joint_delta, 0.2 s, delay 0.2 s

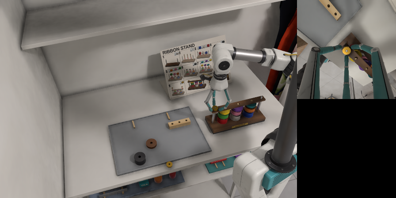R joints 100 50 -80 110 -84 102 -31, 472 -160 147, 0 0 -100, 3 -100 0, 37, tips 0 -25 199, 21 12 199, -21 12 199. Torso joints 257. Base. Camera -201 530 1133, 65 -31 -70, -49 -87 -7

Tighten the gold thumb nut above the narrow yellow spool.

R500500500500500500500488t500506500i494497500m506497500 B500500500
